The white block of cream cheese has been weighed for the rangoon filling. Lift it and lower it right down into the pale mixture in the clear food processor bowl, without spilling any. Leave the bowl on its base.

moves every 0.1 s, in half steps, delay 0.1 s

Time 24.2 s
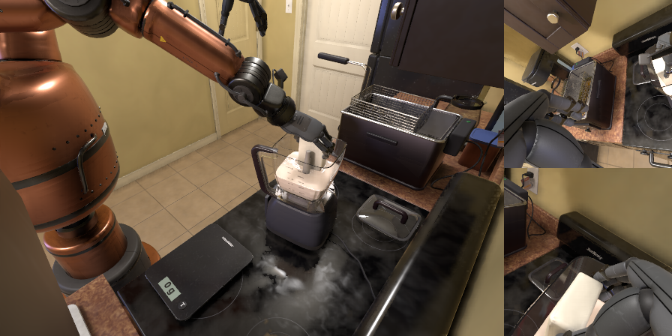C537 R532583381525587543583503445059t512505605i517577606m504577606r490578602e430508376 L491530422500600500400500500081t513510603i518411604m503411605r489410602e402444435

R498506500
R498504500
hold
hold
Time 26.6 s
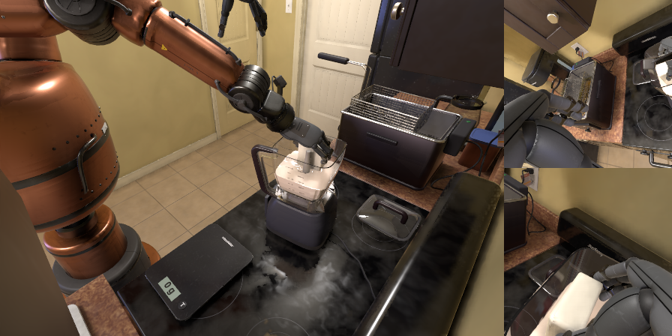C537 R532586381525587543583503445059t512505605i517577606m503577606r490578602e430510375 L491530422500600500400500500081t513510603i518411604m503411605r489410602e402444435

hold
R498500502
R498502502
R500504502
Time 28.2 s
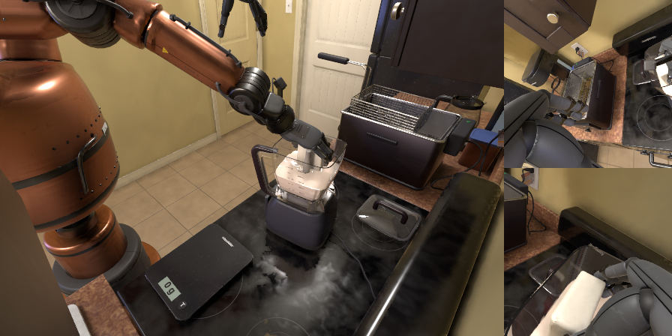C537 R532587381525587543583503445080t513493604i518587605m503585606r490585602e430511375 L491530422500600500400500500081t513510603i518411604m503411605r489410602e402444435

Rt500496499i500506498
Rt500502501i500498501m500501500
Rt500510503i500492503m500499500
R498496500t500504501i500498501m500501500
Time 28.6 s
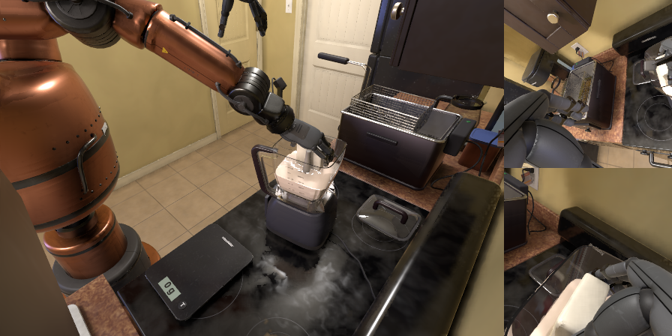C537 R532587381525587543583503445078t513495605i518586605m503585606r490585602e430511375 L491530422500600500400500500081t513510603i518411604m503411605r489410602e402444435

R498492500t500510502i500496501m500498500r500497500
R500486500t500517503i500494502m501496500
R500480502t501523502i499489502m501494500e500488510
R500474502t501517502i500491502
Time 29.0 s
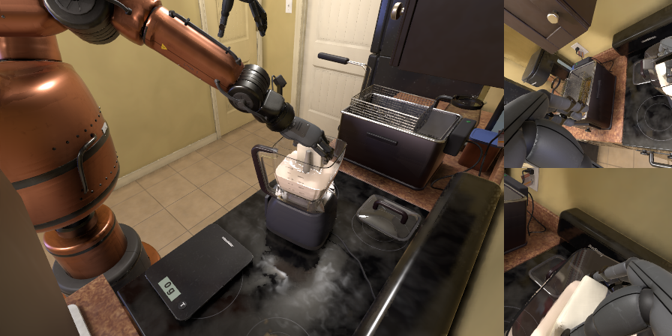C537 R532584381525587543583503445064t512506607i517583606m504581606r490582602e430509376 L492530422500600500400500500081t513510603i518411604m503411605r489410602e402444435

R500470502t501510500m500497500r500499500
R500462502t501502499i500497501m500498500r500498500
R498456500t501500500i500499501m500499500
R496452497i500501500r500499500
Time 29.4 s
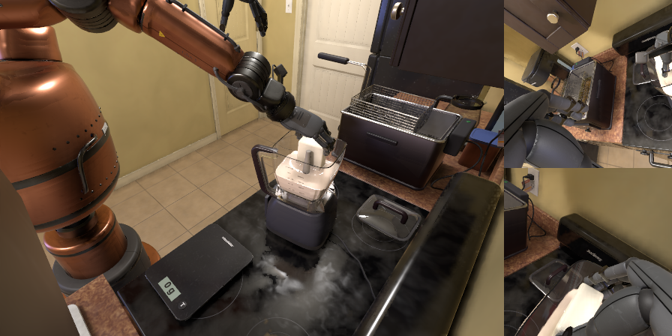C537 R532577382526587543583503445061t512507606i518580607m504581606r490581602e430503378 L492530422500600500400500500081t513510603i518411604m503411605r489410602e402444435

R494454497t500494500i500505499m500506500r500507500
R493452495t500488498i500508498m500509500r500507500
R489450492t500487498i500507498r500506500
R486448487t500489497r500504500
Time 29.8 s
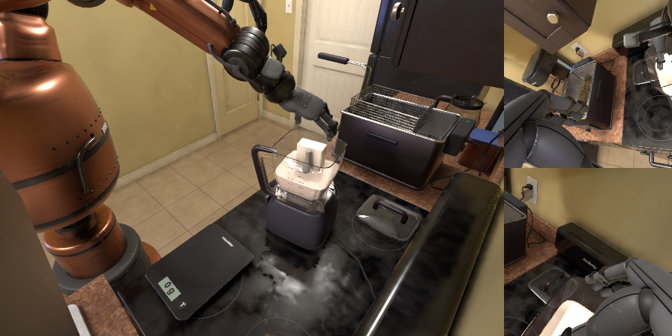C537 R530566380525587543583503445080t512496605i518587605m504589606r490588602e428493378 L492530422500600500400500500081t513510603i518411604m503411605r489410602e402444435

R482448485t500493498i500502499
R478450484t500496499
R475454481
R469460478i500503499
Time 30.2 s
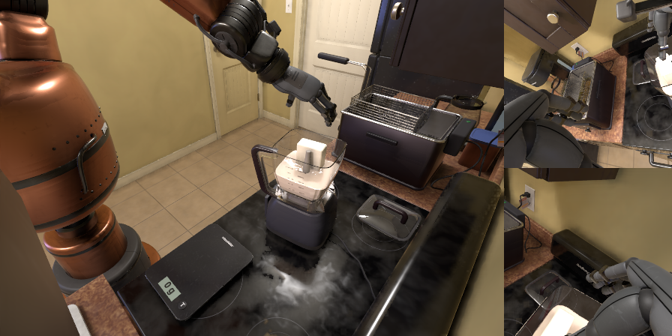C537 R525555376525587543583503445080t512491604i517585605m504589606r490590602e425480375 L491530422500600500400500500081t513510603i518411604m503411605r489410602e402444435

R466466476t500499500
R466468474
R468472476
R469476480
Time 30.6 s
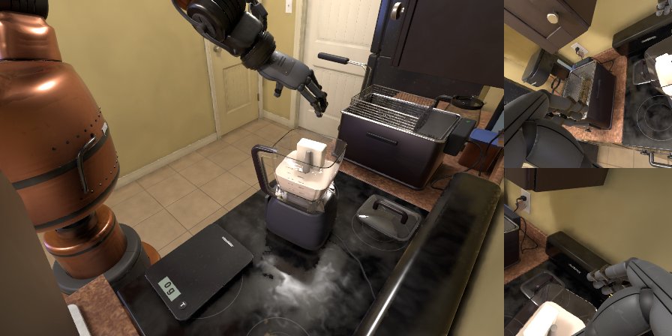C537 R518549371525587543583503445080t512490603i518589604m504589606r490590602e422468368 L491530422500600500400500500081t513510603i518411604m503411605r489410602e402444435

R471480481
R475484481
R476486484
R482488487
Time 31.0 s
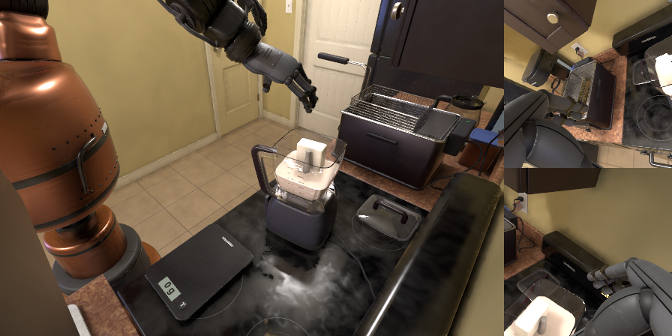C537 R513546368525587543583503445080t512490603i518589604m504589606r490590602e418461361 L491530422500600500400500500081t513510603i518411604m503411605r489410602e402444435

R486490487
R491494492
R494496497
R496500497
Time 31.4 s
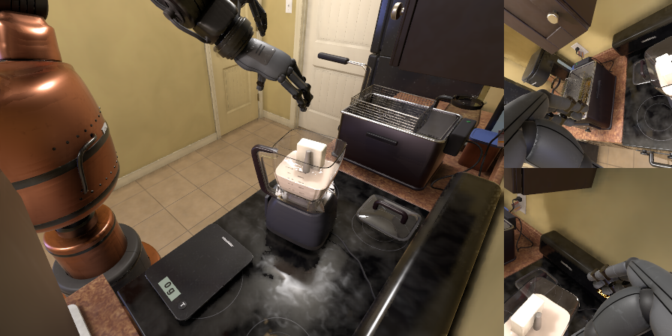C537 R512545366525587543583503445080t512490603i518589604m504589606r490590602e417459359 L491530422500600500400500500081t513510603i518411604m503411605r489410602e402444435

hold
hold
hold
hold
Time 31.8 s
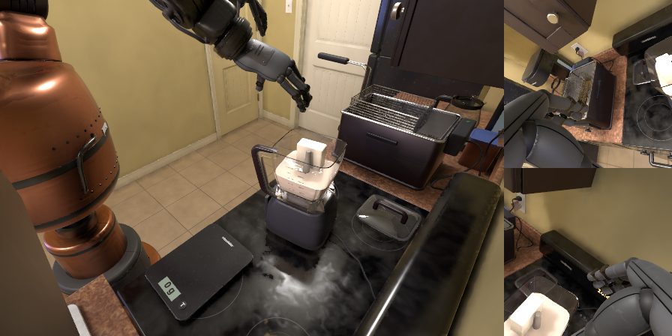C537 R512545366525587543583503445080t512490603i518589604m504589606r490590602e417459358 L491530422500600500400500500081t513510603i518411604m503411605r489410602e402444435

hold
hold
hold
hold
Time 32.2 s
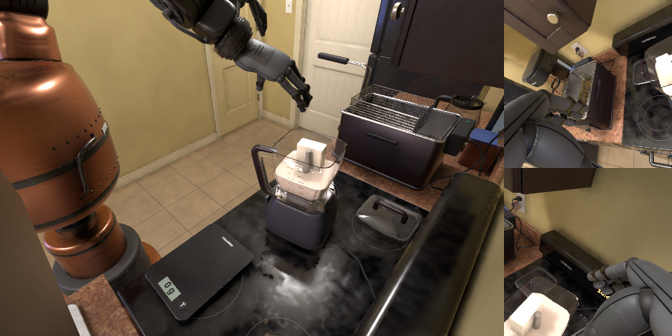C537 R512545366525587543583503445080t512490603i518589604m504589606r490590602e417459358 L491530422500600500400500500081t513510603i518411604m503411605r489410602e402444435

hold
hold
hold
hold
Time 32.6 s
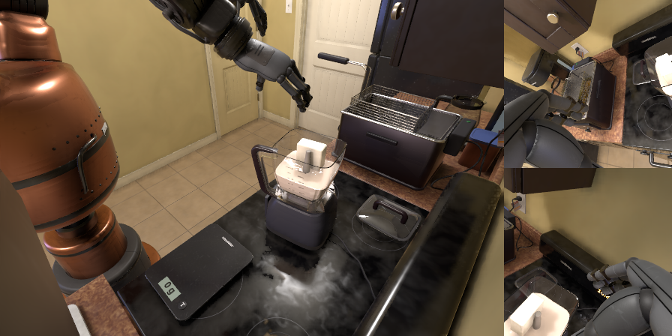C537 R512545366525587543583503445080t512490603i518589604m504589606r490590602e417459358 L491530422500600500400500500081t513510603i518411604m503411605r489410602e402444435

hold
hold
hold
hold
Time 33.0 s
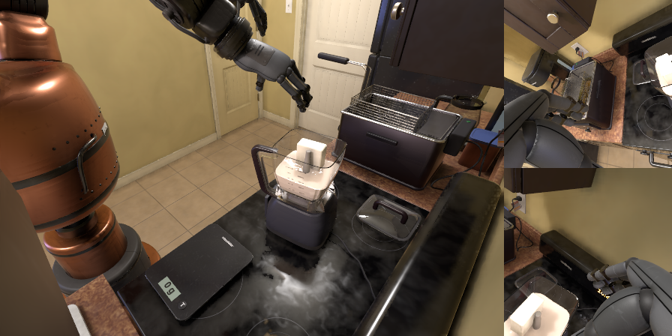C537 R512545366525587543583503445080t512490603i518589604m504589606r490590602e417459358 L491530422500600500400500500081t513510603i518411604m503411605r489410602e402444435

hold
hold
hold
hold
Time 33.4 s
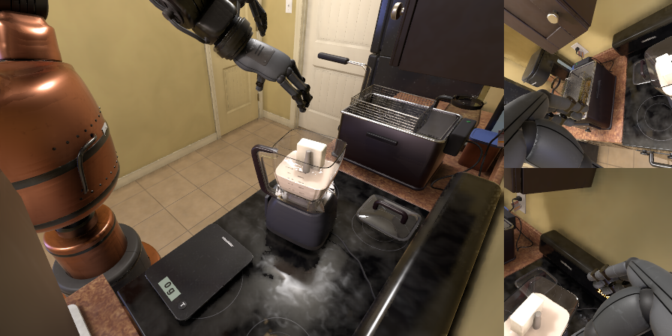C537 R512545366525587543583503445080t512490603i518589604m504589606r490590602e417459358 L491530422500600500400500500081t513510603i518411604m503411605r489410602e402444435

hold
hold
hold
hold
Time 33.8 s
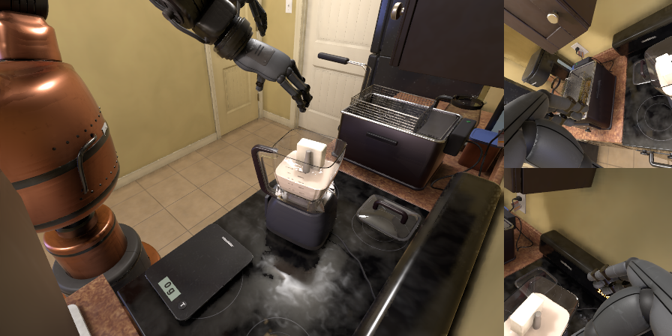C537 R512545366525587543583503445080t512490603i518589604m504589606r490590602e417459358 L491530422500600500400500500081t513510603i518411604m503411605r489410602e402444435

hold
hold
hold
hold
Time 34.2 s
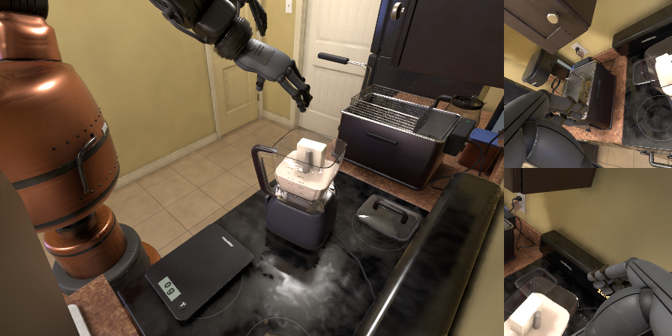C537 R512545366525587543583503445080t512490603i518589604m504589606r490590602e417459358 L491530422500600500400500500081t513510603i518411604m503411605r489410602e402444435

hold
hold
hold
hold
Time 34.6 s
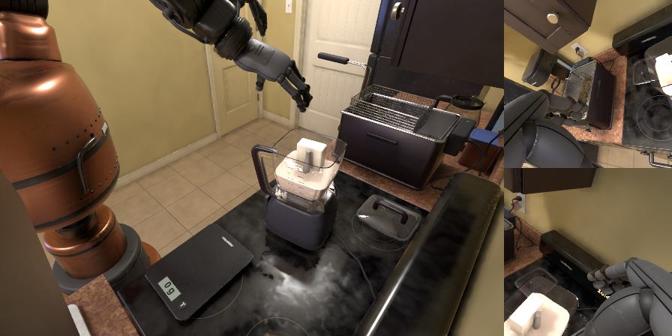C537 R512545366525587543583503445080t512490603i518589604m504589606r490590602e417459358 L491530422500600500400500500081t513510603i518411604m503411605r489410602e402444435

hold
hold
hold
hold
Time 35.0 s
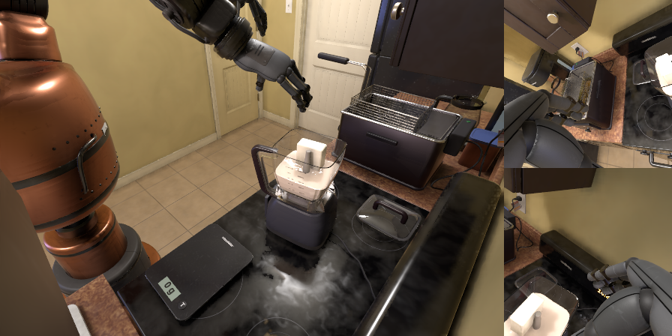C537 R512545366525587543583503445080t512490603i518589604m504589606r490590602e417459358 L491530422500600500400500500081t513510603i518411604m503411605r489410602e402444435

done
